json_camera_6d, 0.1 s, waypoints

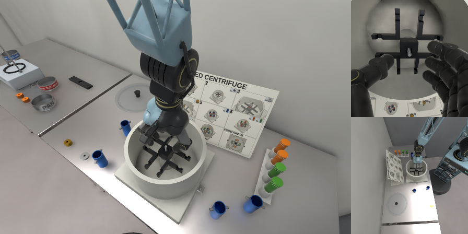R -30 75 515, -7 62 78, -83 -47 30, 54, tips 0 -40 176, 30 39 178, 0 38 178, -30 38 178. Camera 640, 1 -68 -74
{"arm": {"position": [-0.030, 0.075, 0.515], "rotation": [-0.552, 0.627, -0.550, -0.831, -0.469, 0.299], "gripper": 0.054, "thumb": [0.000, -0.040, 0.176], "index": [0.030, 0.039, 0.178], "middle": [0.000, 0.038, 0.178], "ring": [-0.030, 0.038, 0.178]}}

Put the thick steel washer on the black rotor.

{"arm": {"position": [-0.030, 0.059, 0.498], "rotation": [-0.552, 0.624, -0.553, -0.831, -0.469, 0.299], "gripper": 0.054, "thumb": [0.000, -0.040, 0.176], "index": [0.030, 0.038, 0.178], "middle": [0.000, 0.038, 0.178], "ring": [-0.030, 0.038, 0.178]}}
